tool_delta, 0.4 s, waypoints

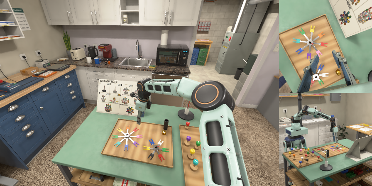R 7 578 630, -8 98 16, 35 -12 93, 56. Base. Head 11 31. Camera 731, 0 52 86, 100 0 0

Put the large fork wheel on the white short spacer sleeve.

R570429540517487459500
